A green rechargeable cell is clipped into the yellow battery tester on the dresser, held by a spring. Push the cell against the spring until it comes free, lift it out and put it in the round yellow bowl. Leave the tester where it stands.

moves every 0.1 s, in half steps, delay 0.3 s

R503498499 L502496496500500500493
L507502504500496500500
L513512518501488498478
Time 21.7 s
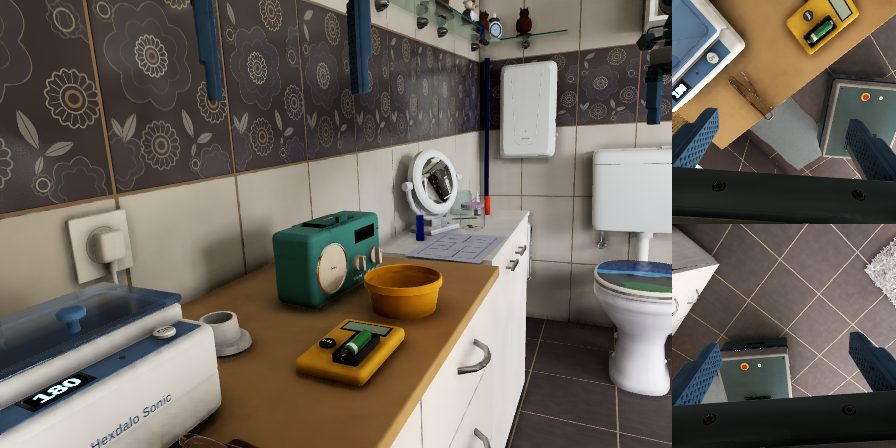C512 R654509473500600500596500528110e678488392 L488494350500600500596500528110e489448259

L525534540503476499500
L533560562504462497490
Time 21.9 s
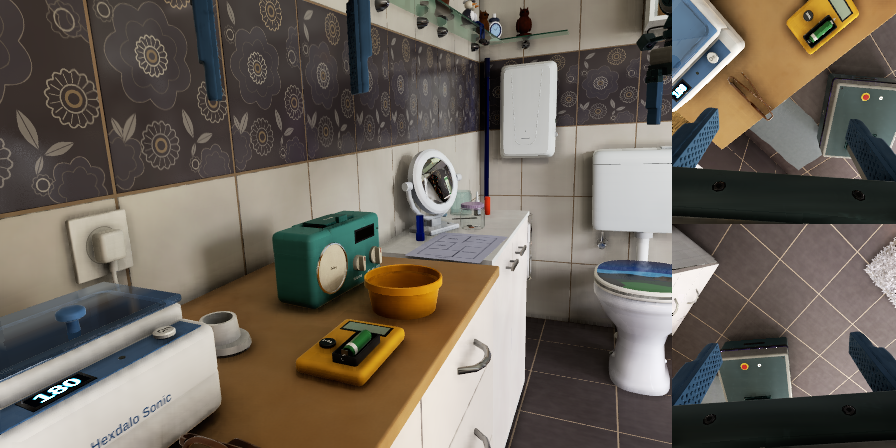C512 R654509473500600500596500528110e678488392 L488494350500600500596500528110e489448259

L539586572504450497500
R503498499 L539606572505444496493
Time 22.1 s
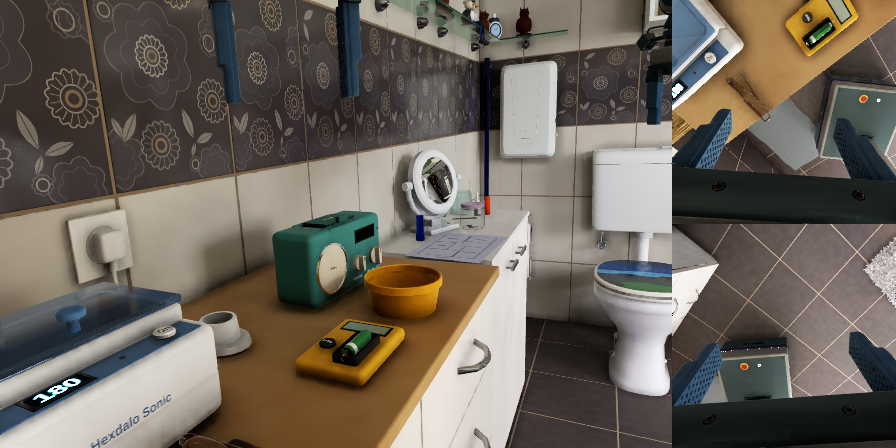C512 R654509473500600500596500528110e678488392 L489495351501600500595499532088e490453261

L537618559505444496500
L530626547505446496496
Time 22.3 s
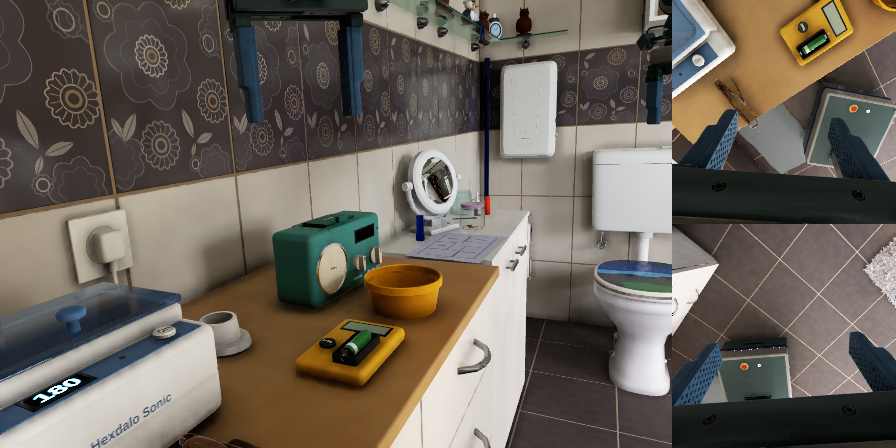C512 R654509473500600500596500528110e678488392 L491500356501600501591498542078e494466266

L524630532505448496500
L517634524504450497500
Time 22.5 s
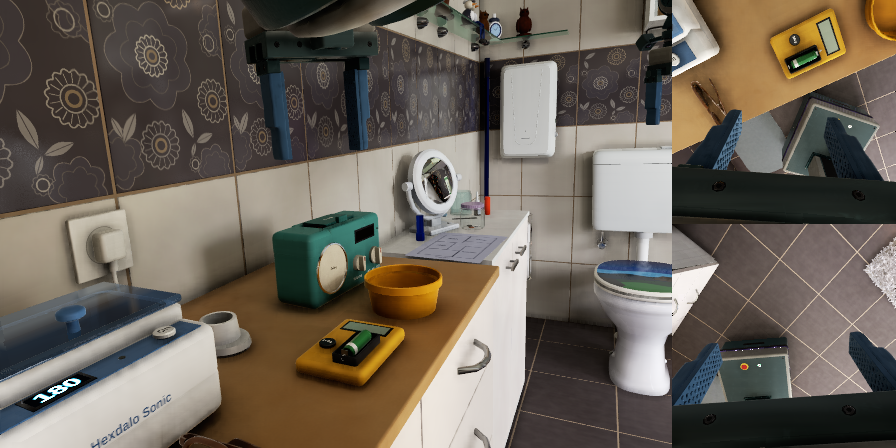C512 R654509473500600500596500528110e678488392 L494509363503600503583496556071e501480274

L511626517504454497500
L510614512504460497500
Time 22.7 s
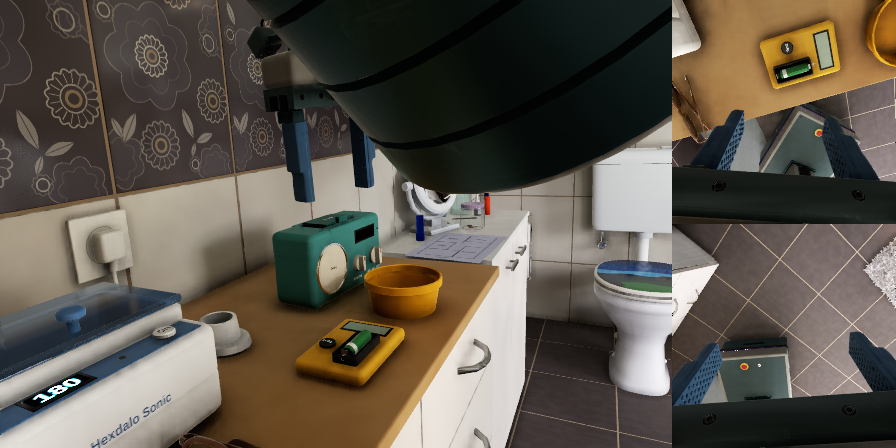C512 R654509473500600500596500528110e678488392 L497520367504600504574495567067e507489278

L507590508503470499500
L505562503503478499503
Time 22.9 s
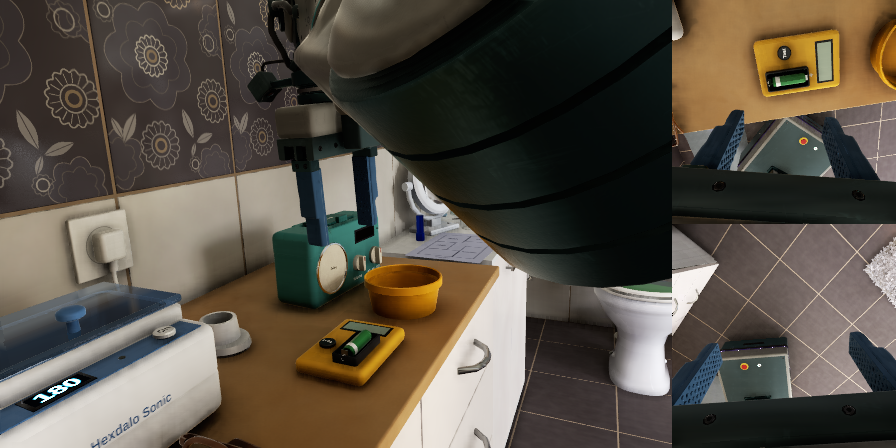C512 R654509473500600500596500528110e678488392 L498531368504600505563493577067e513496279

L504534502
L504516497
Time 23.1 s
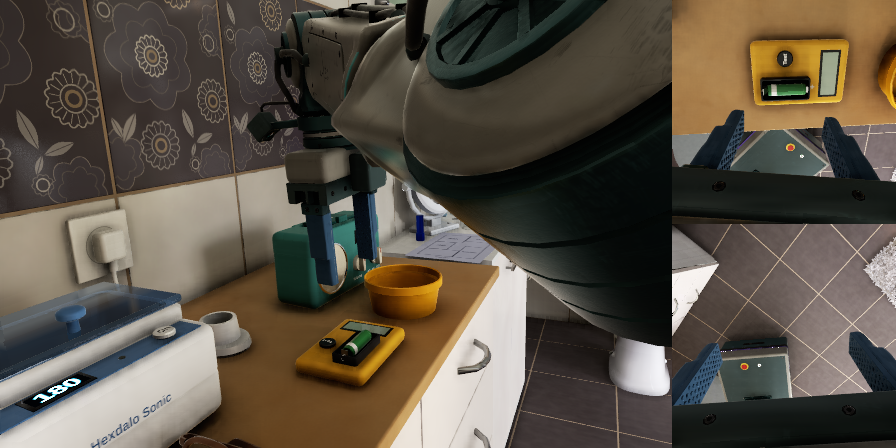C512 R654509473500600500596500528110e678488392 L498540370504600507554492584067e518500279

hold
L501500498500500500503
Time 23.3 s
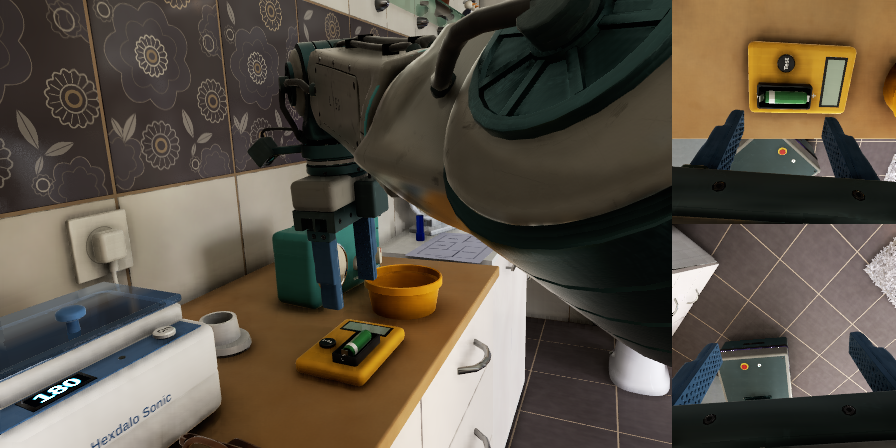C512 R654509473500600500596500528110e678488392 L499545370504600507549492587067e521503280

L501496498500500500495
hold
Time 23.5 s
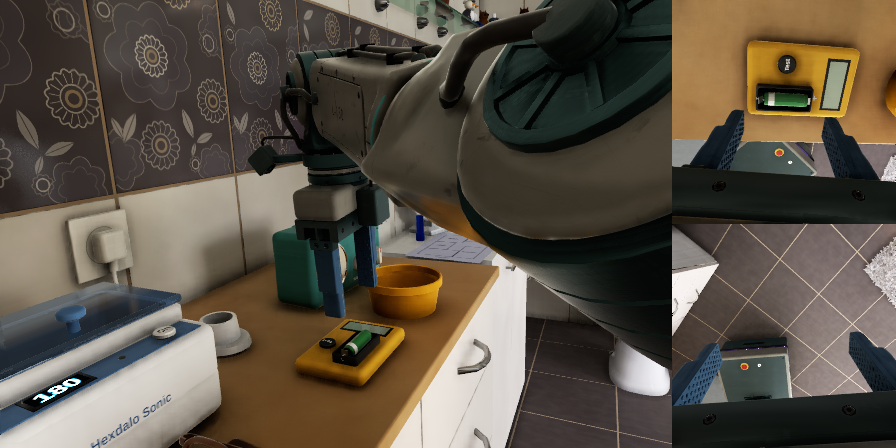C512 R654509473500600500596500528110e678488392 L499547370504600508548491587070e522503279

L503496499
L503496499500500500505
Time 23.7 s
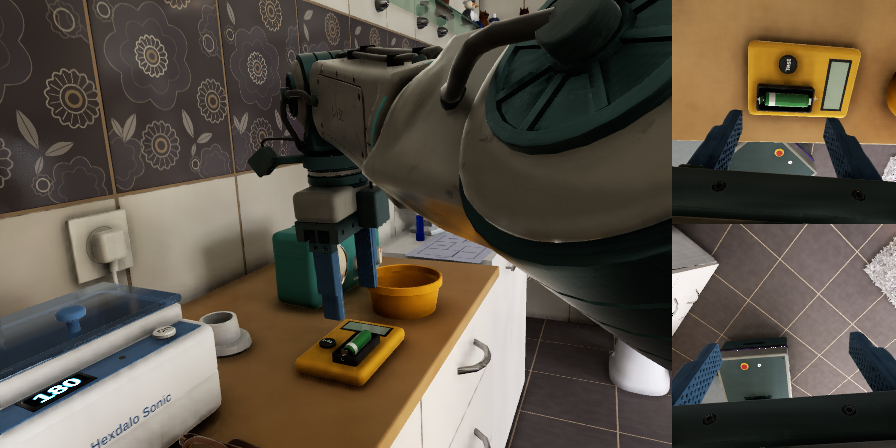C512 R654509473500600500596500528110e678488392 L499547370504600508548491587070e522504279

hold
hold
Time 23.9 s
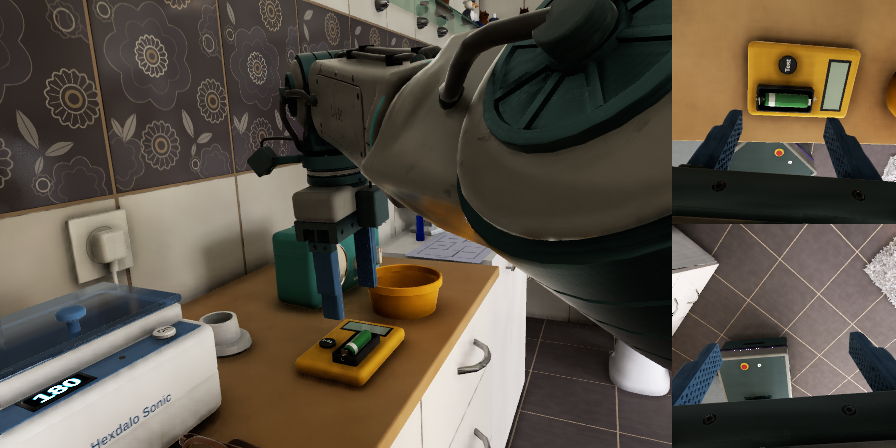C512 R654509473500600500596500528110e678488392 L499547370504600508548491587065e522503279

hold
hold
L504496497
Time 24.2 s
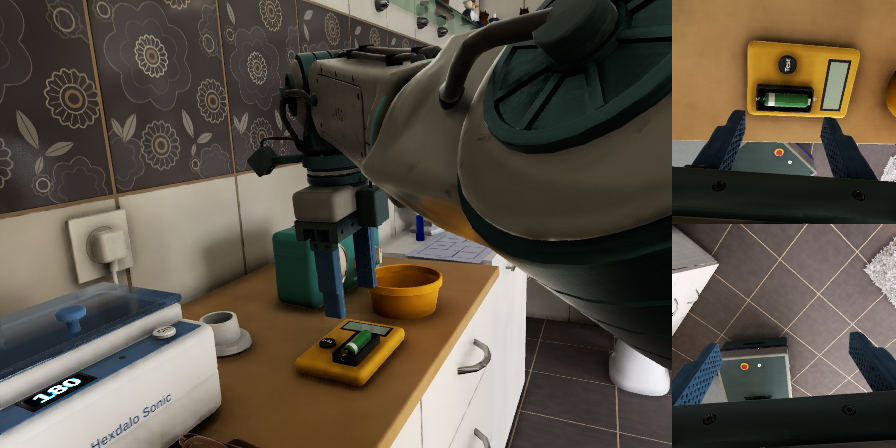C512 R654509473500600500596500528110e678488392 L499547370505600508548491587065e522503279

L504494497
hold
L504494497
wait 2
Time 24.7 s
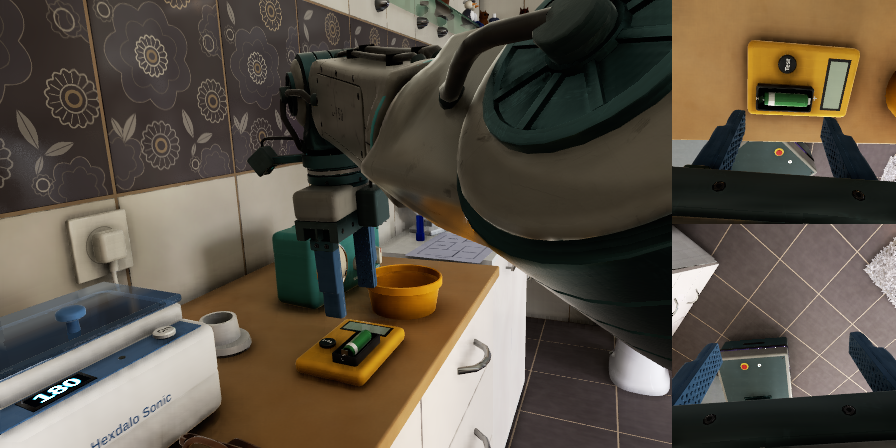C512 R654509473500600500596500528110e678488392 L499547370505600508548491587065e522503279

hold
L503504499
L504514502
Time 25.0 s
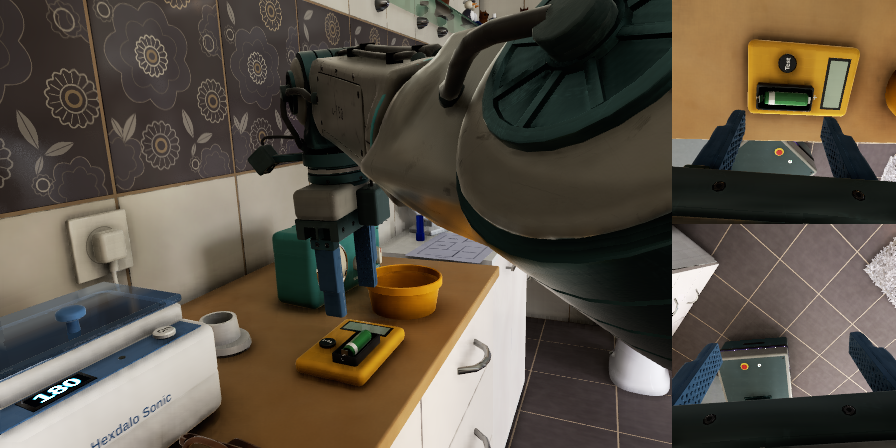C512 R654509473500600500596500528110e678488392 L499546370505600508548491587065e522503279

L504530505
L504540505
L504544505
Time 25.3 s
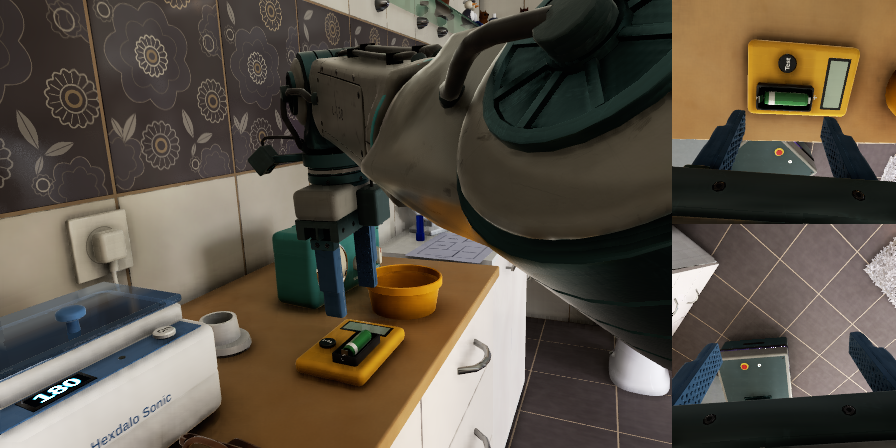C512 R654509473500600500596500528110e678488392 L499547370505600508548491587065e522503279

L504540502
L501534498
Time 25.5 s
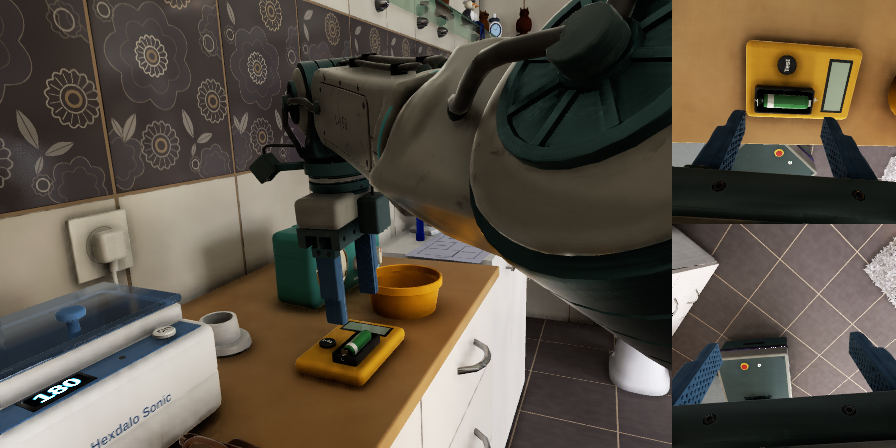C512 R654509473500600500596500528110e678488392 L499550370505600508548491587065e523504280

L502526496
L501520494
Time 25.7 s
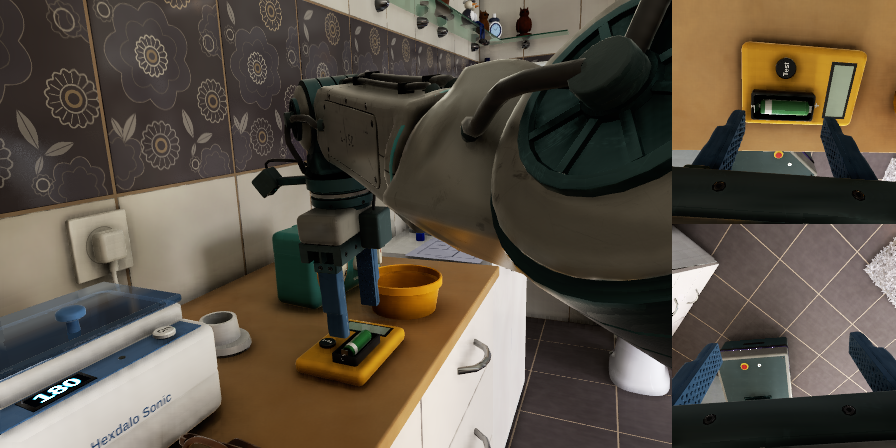C512 R654509473500600500596500528110e678488392 L499553371505600508548491587065e525506280

L499514493
L499510493
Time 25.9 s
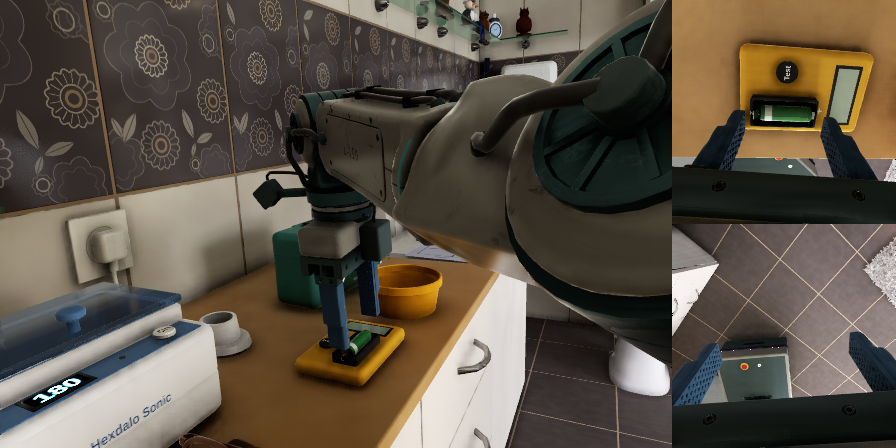C512 R654509473500600500596500528110e678488392 L499556371505600508548491587065e526507281

L498508495
hold
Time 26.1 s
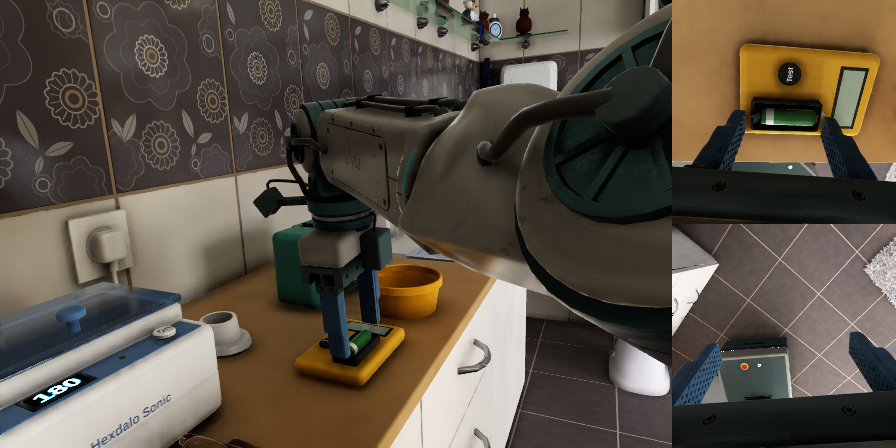C512 R654509473500600500596500528110e678488392 L499558371505600508548491587065e527507281

L500500496
hold
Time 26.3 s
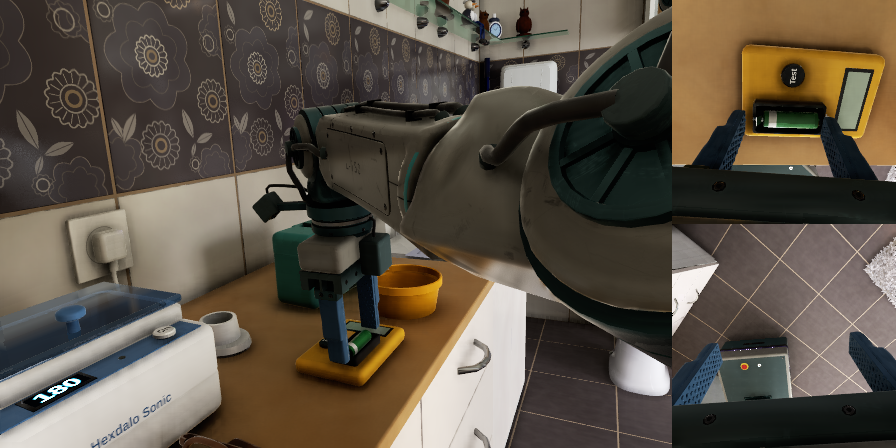C512 R654509473500600500596500528110e678488392 L499559370505600508548491587065e527507280

L502496496499500502487
hold
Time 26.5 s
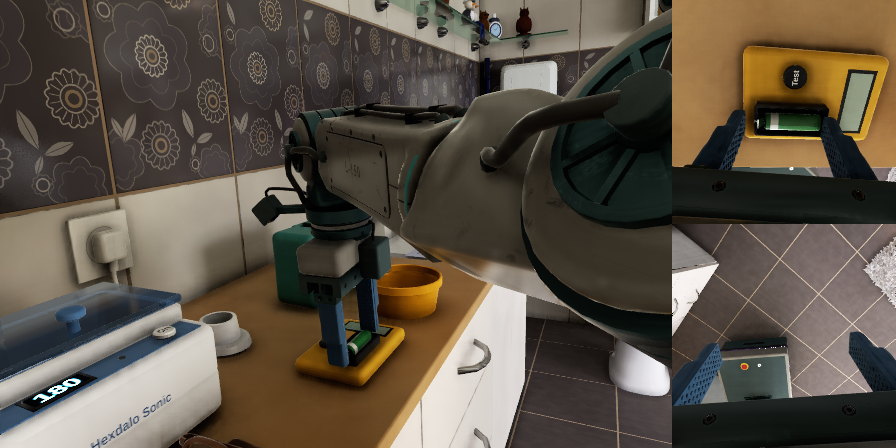C512 R654509473500600500596500528110e678488392 L499560370505600508548491587065e527507280

hold
hold
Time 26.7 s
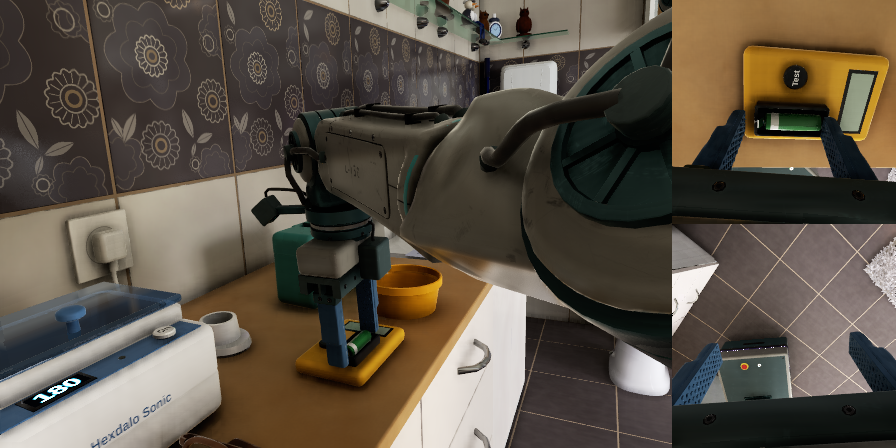C512 R654509473500600500596500528110e678488392 L499560370505600508548491587065e527507280

hold
hold
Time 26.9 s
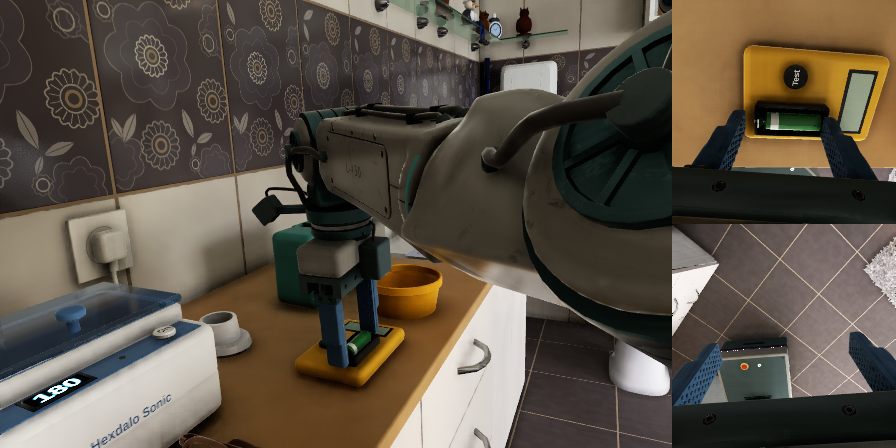C512 R654509473500600500596500528110e678488392 L499560370504600507548492587064e527507280

hold
hold
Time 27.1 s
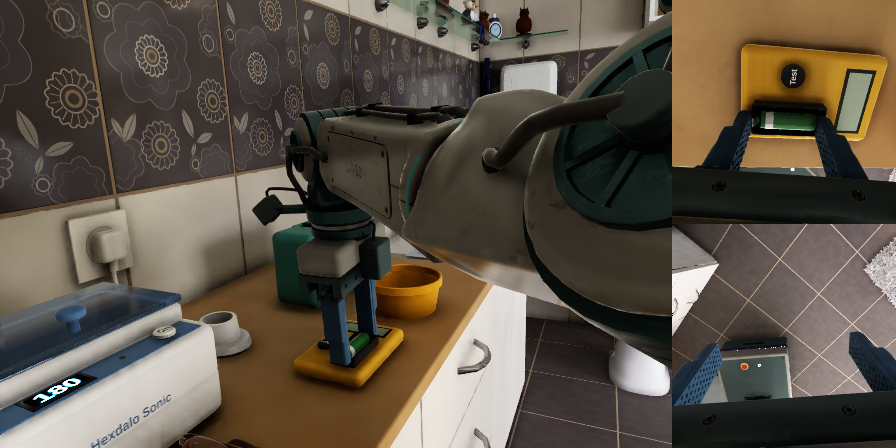C512 R654509473500600500596500528110e678488392 L499560370504600507548492587055e527507280

L503496499504500497500
L502496501508500497500
L503494499513500493500
L503494499518500491500
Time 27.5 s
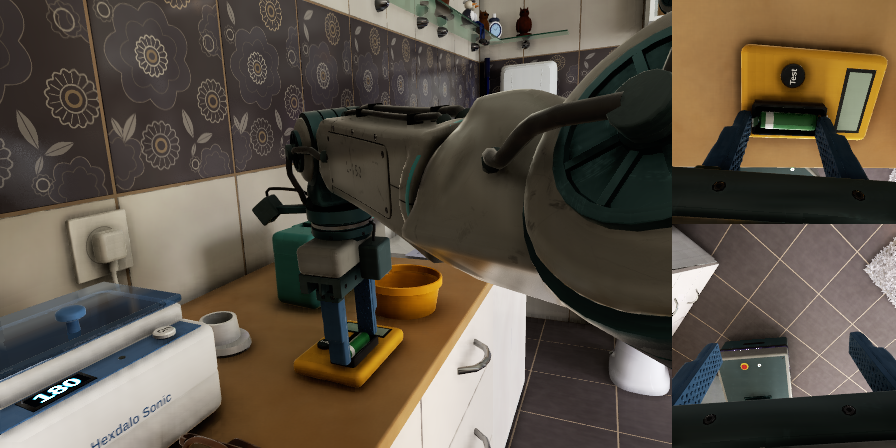C512 R654509473500600500596500528110e678488392 L499560370504600507548492587055e527507280

L503492499522500489500
L503492499524500488507
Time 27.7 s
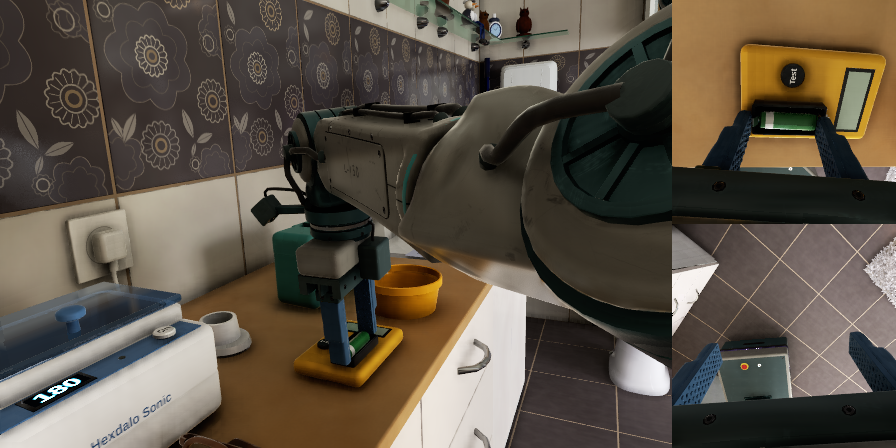C512 R654509473500600500596500528110e678488392 L499560370505599509548489587055e527507279

L503492499524500488500
L503490499524500488500
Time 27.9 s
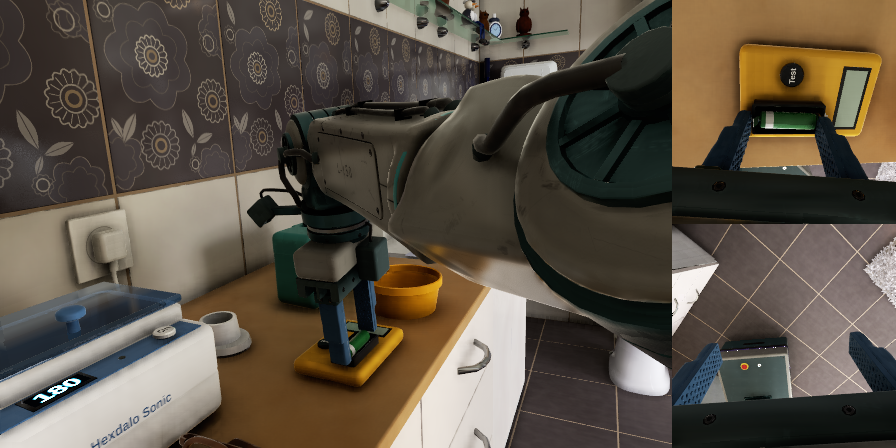C512 R654509473500600500596500528110e678488392 L499559370508599514548484586055e525506277

L503490499522500489500
L503490499518500491500
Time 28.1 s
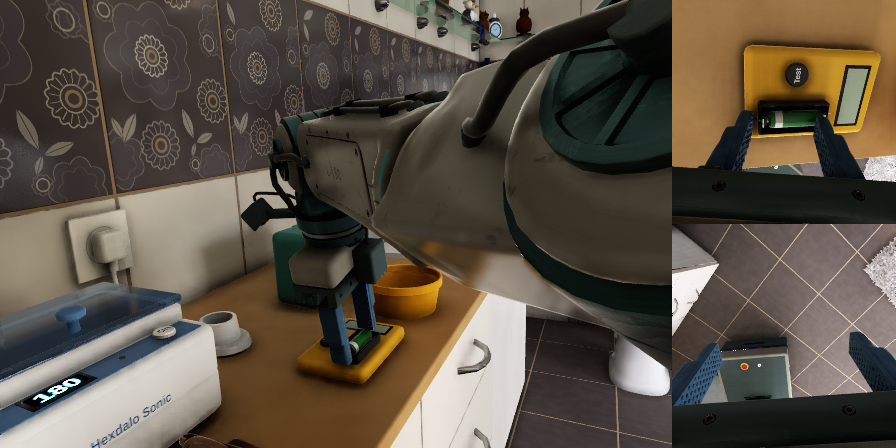C512 R654509473500600500596500528110e678488392 L499559370511597521547477585052e523504274

hold
L501496498
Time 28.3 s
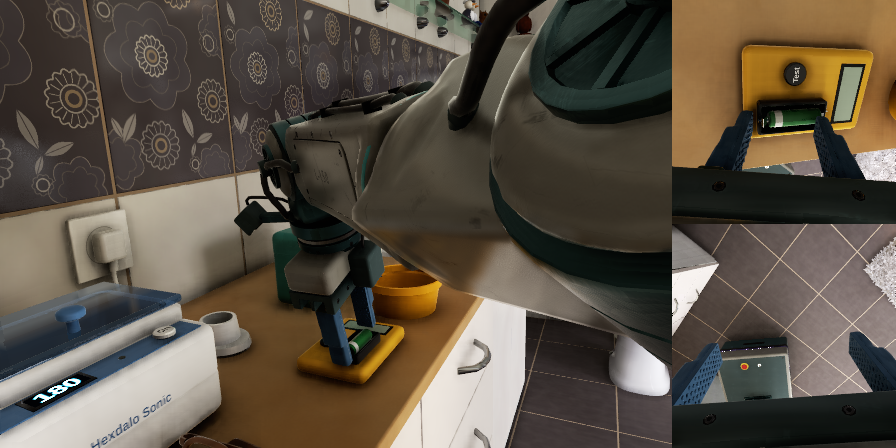C512 R654509473500600500596500528110e678488392 L499559370514595527546469583052e521502270

hold
L503498499501498498500
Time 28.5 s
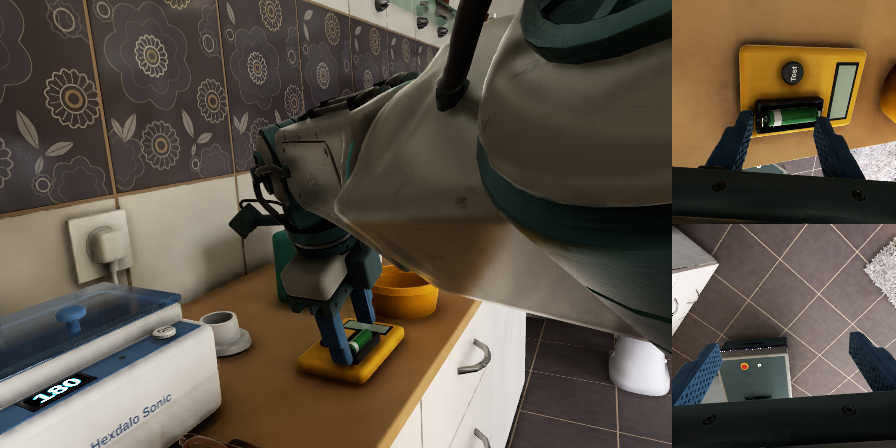C512 R654509473500600500596500528110e678488392 L499558370517593531545464582052e520501267

L503496499
hold
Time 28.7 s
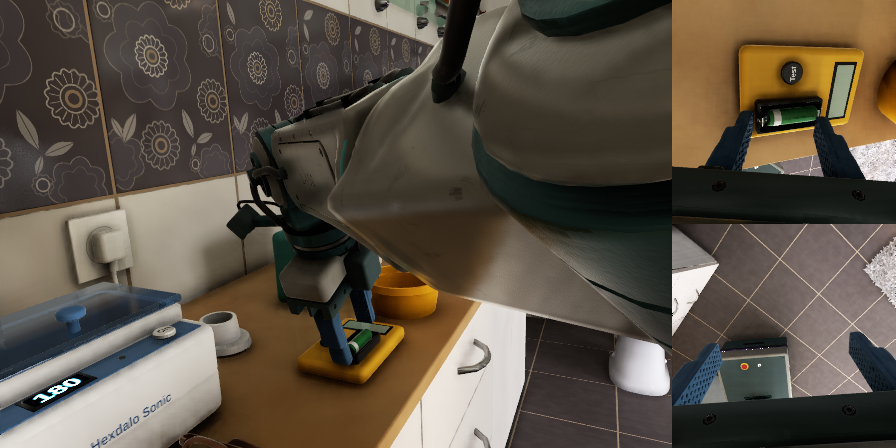C512 R654509473500600500596500528110e678488392 L499558370517593533545463581052e519500267

L501496498500500500500
L503496499500500500513
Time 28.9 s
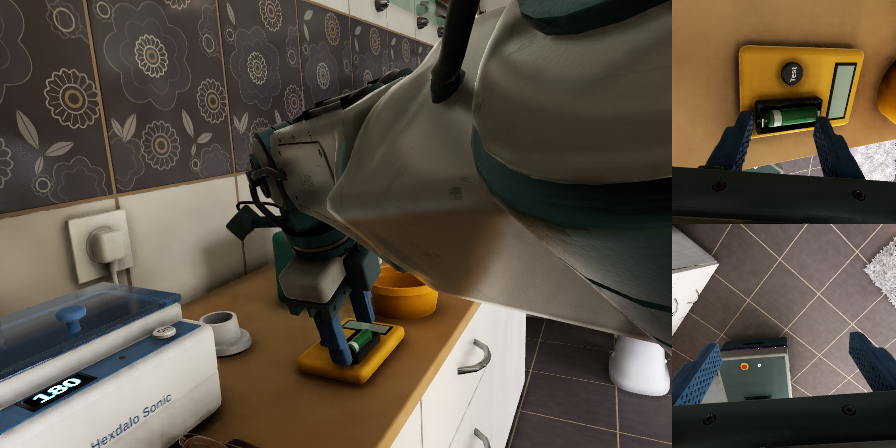C512 R654509473500600500596500528110e678488392 L499558370518593533545463581052e519500266

hold
L503496499
hold
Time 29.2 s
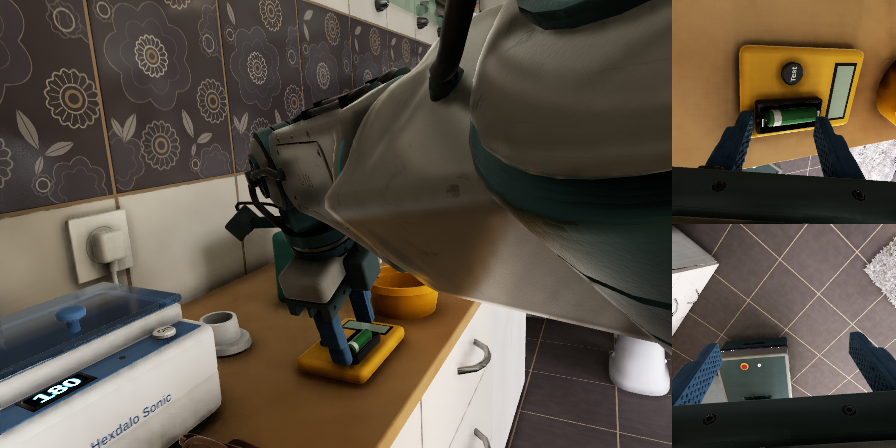C512 R654509473500600500596500528110e678488392 L499558370518593533544462581052e519500266

hold
hold
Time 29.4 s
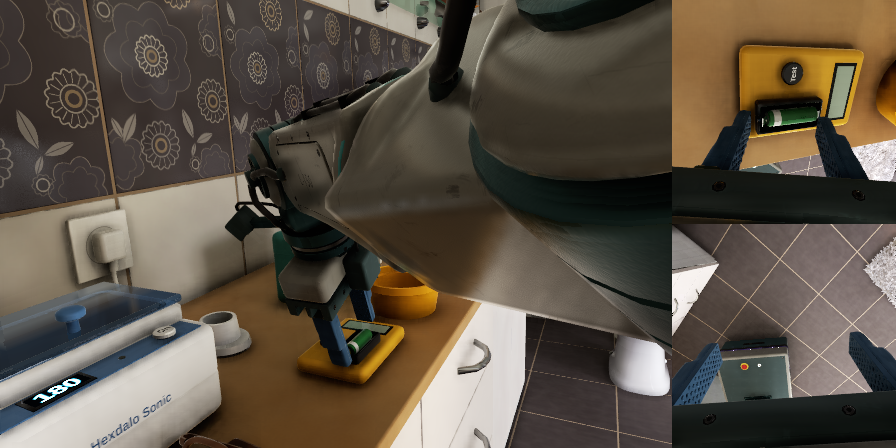C512 R654509473500600500596500528110e678488392 L499558370518593533544462581065e519500266

L504496497496502503500
L504492497493502505500
L503482499484502510500
L501472498475500514500
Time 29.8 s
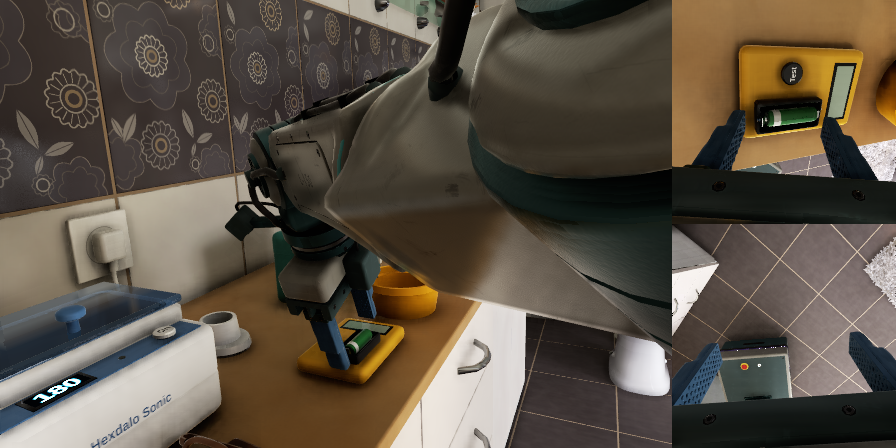C512 R654509473500600500596500528110e678488392 L499558370518593533544462581065e519500266

L501466498468500518500
L501466498468498518500
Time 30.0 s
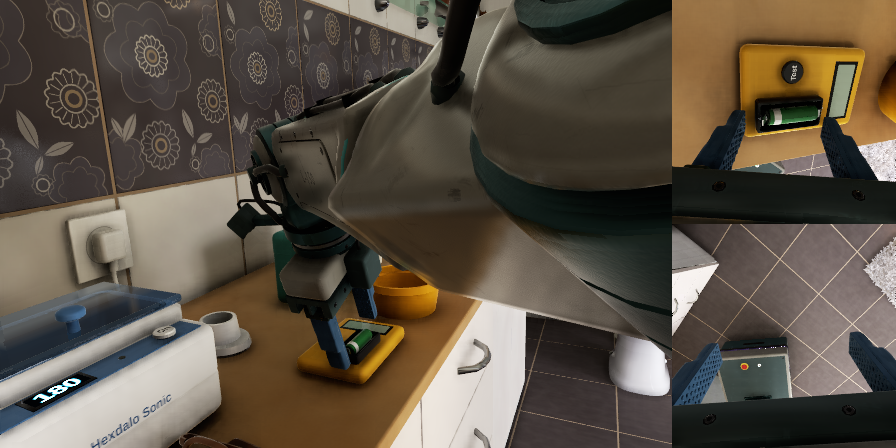C512 R654509473500600500596500528110e678488392 L499558370517594531545465582065e519500267

L501470498472498515500
L501476498478500511500
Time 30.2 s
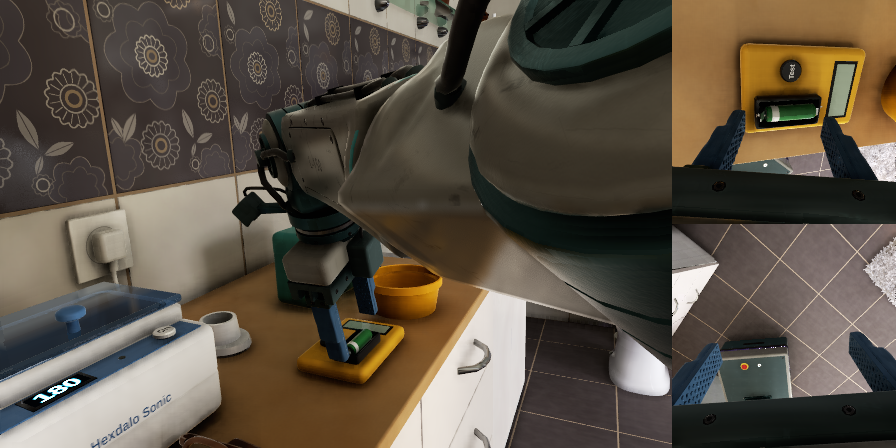C512 R654509473500600500596500528110e678488392 L499556370513596524547473584065e520501269

hold
L502490496494500504500
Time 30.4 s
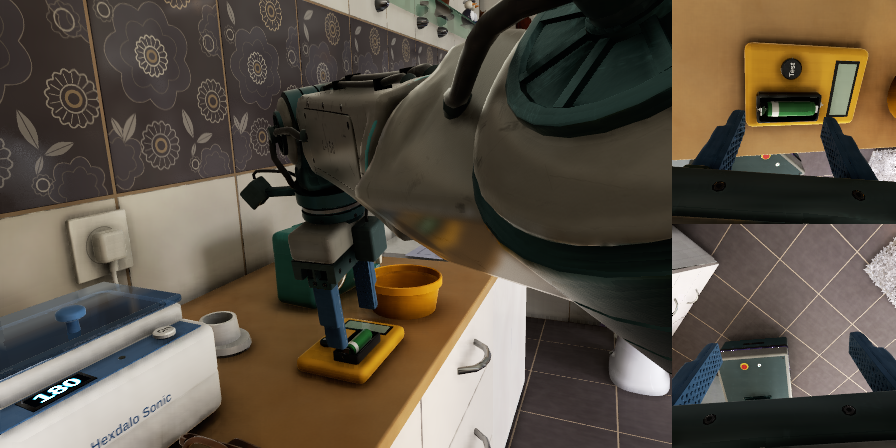C512 R654509473500600500596500528110e678488392 L499553370508598516547482586065e521503274

hold
hold
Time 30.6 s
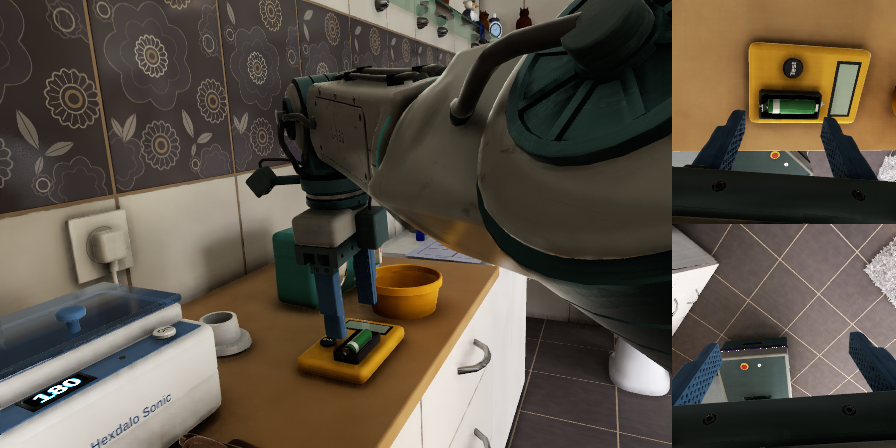C512 R654509473500600500596500528110e678488392 L499552370505599510548489587065e523504277

hold
hold
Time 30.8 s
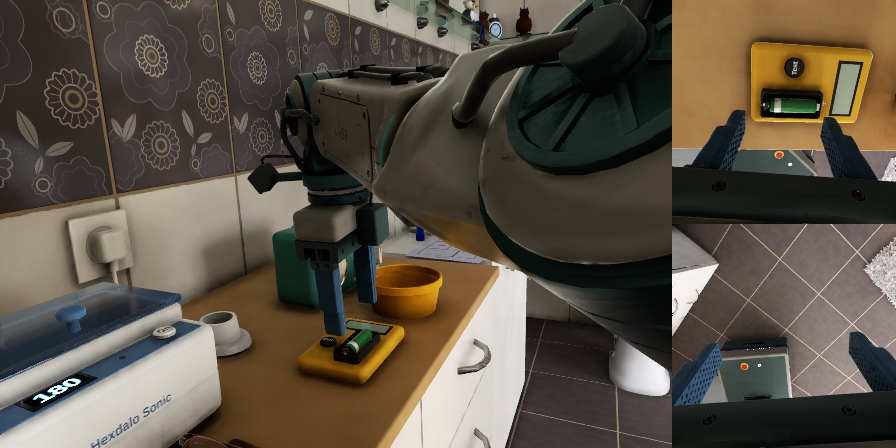C512 R654509473500600500596500528110e678488392 L499551370505600508548491587065e523505279

L504504505
L507514508
L508524511499498502500
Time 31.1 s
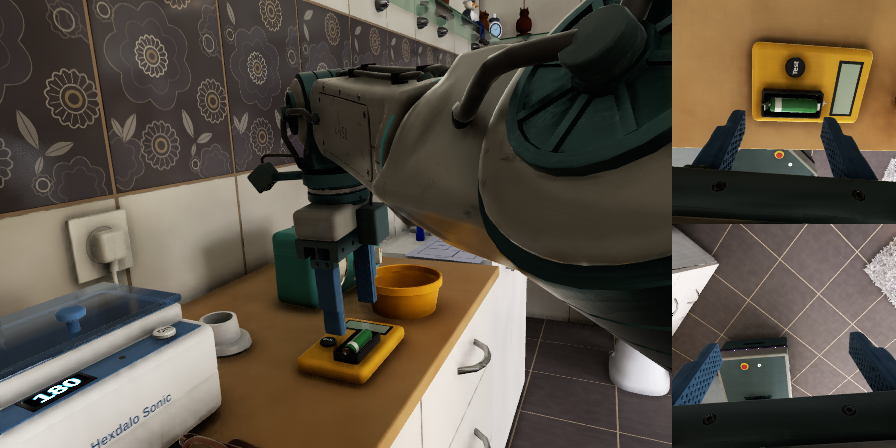C512 R654509473500600500596500528110e678488392 L499551370504600508548491587065e523505279

L508530511
L505530507
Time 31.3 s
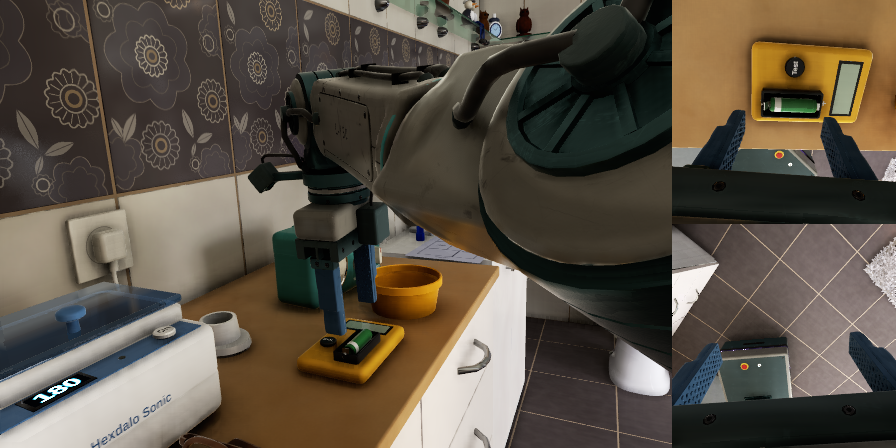C512 R654509473500600500596500528110e678488392 L499551370504600508548491587065e523505279

L504526502
L500520496
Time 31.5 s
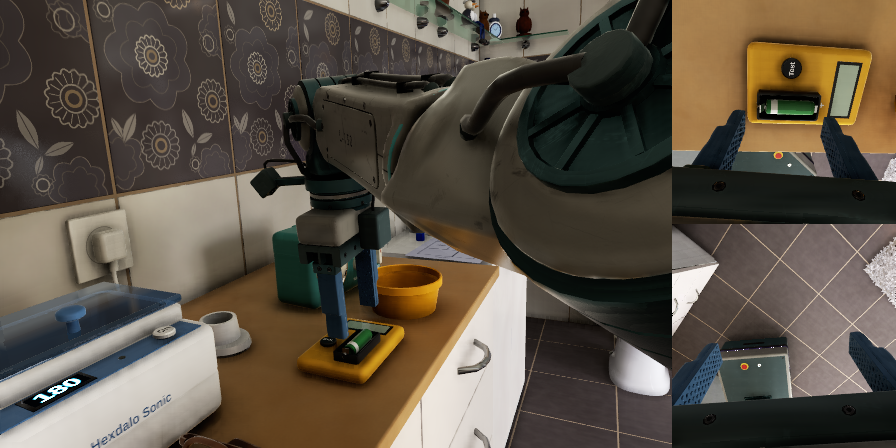C512 R654509473500600500596500528110e678488392 L499553371504600508548491587065e525506280

L499514493
L499510493
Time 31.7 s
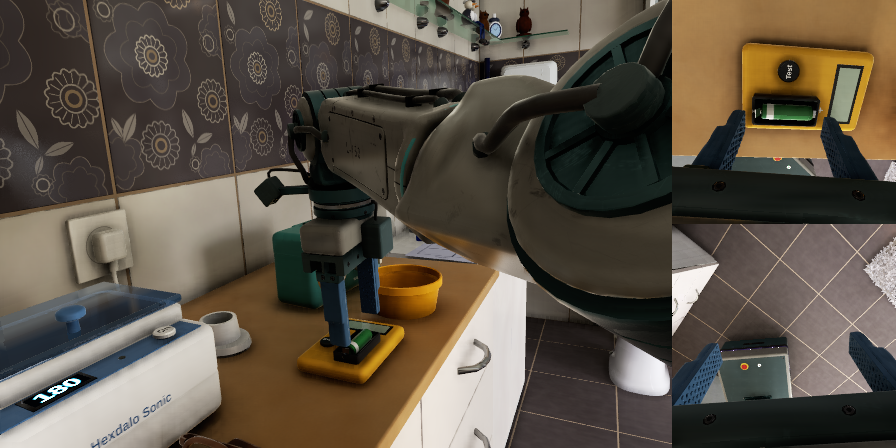C512 R654509473500600500596500528110e678488392 L500556372504600507547492588065e527507282

L499508493
hold
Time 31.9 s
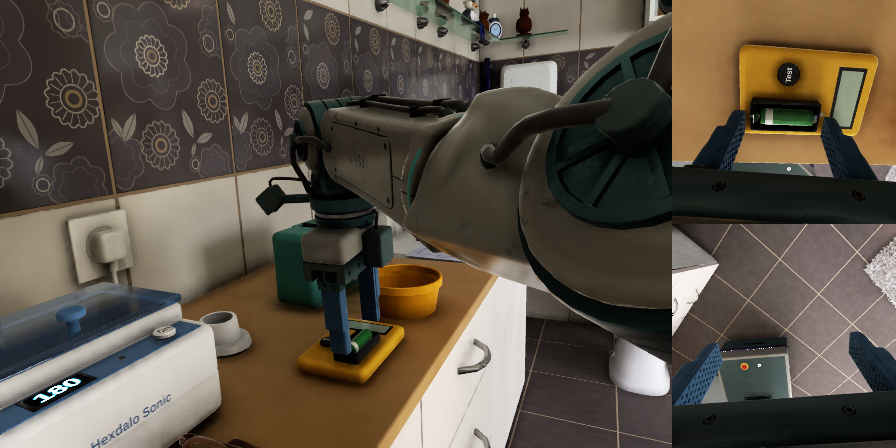C512 R654509473500600500596500528110e678488392 L499558372504600507547492588065e527508282

hold
hold
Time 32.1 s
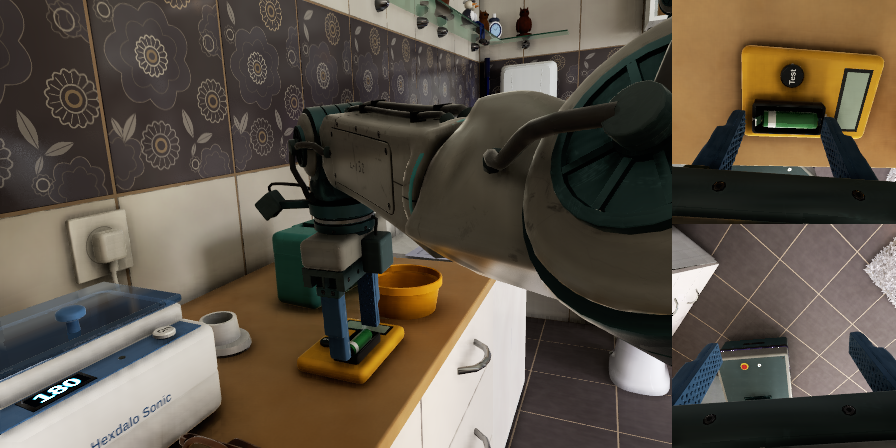C512 R654509473500600500596500528110e678488392 L499559371504600507547492588065e528508281

L501498498500500500487
hold
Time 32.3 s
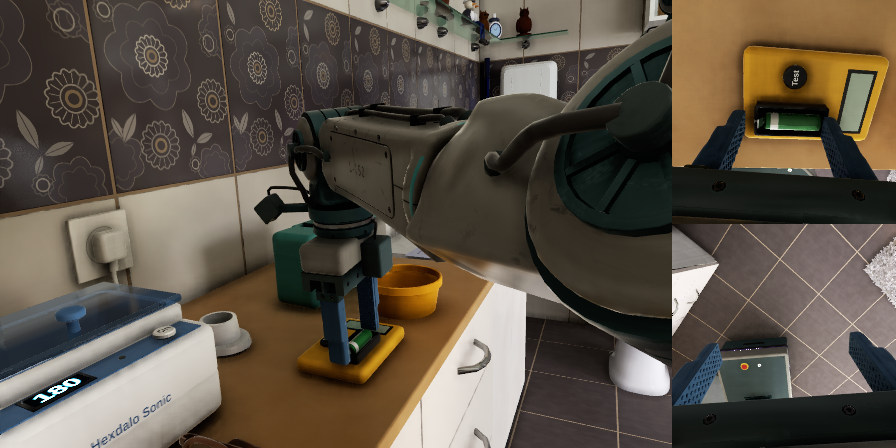C512 R654509473500600500596500528110e678488392 L499560371504600507547492588065e528508281

hold
hold
hold
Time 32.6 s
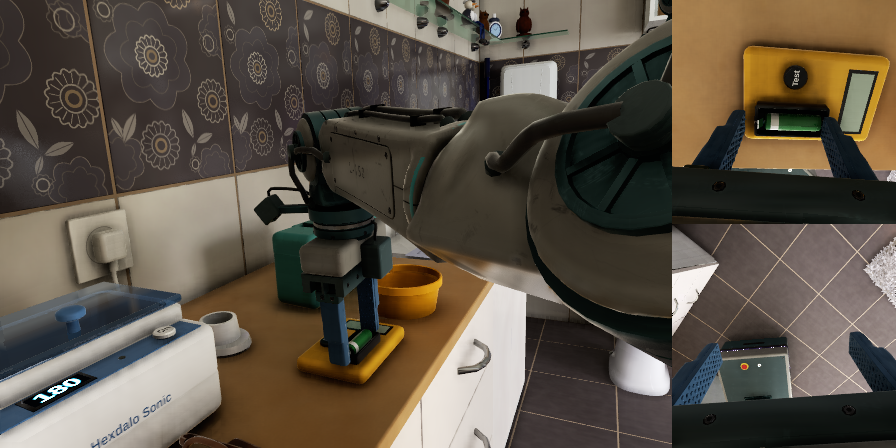C512 R654509473500600500596500528110e678488392 L499560371504600508547492588065e528508281

hold
L503496499504500497500
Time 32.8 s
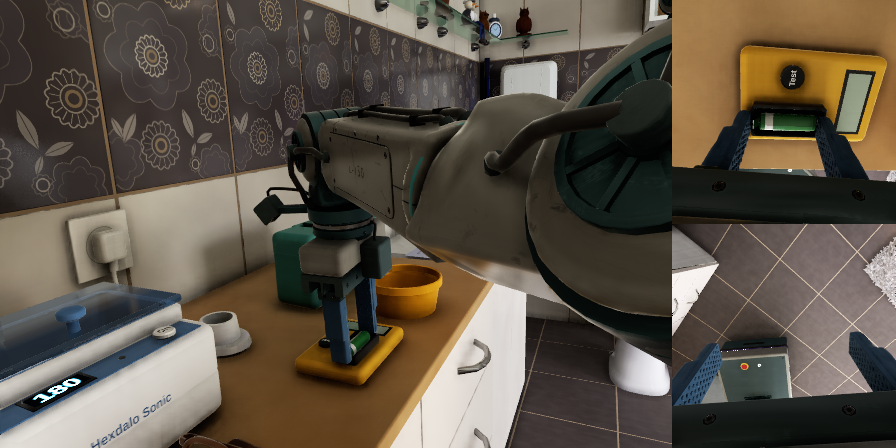C512 R654509473500600500596500528110e678488392 L499560371504600508547492588056e528508281

L503494499506500496506
L503494499513500493500
L503494499518500491500
